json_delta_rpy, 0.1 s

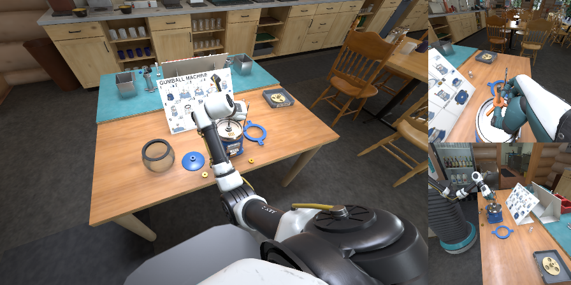R 558 -346 240, 56 -5 -83, -10 -99 -1, 11, tips 17 27 107, 18 62 109, 6 45 64, -10 43 57, -22 41 52. Base. Head -25 48. Camera 84 -36 711, 57 -28 -77, -42 -91 2

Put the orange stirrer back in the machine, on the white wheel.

{"arm": {"position": {"x": 0.3, "y": 0.3, "z": -16.2}, "grip": 0.08}}
